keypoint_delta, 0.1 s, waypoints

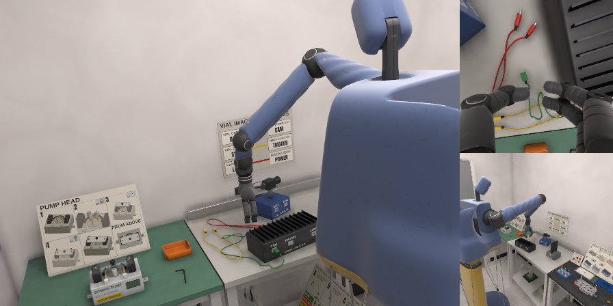R -1 766 1535, -1 100 0, 12 0 -99, 21, tips 0 -22 159, 15 21 160, -15 21 160. Base. Camera 860, -3 29 96, 99 11 0

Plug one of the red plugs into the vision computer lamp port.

R530495511471500487529500509t500500500i500500499m500500500 B500500500
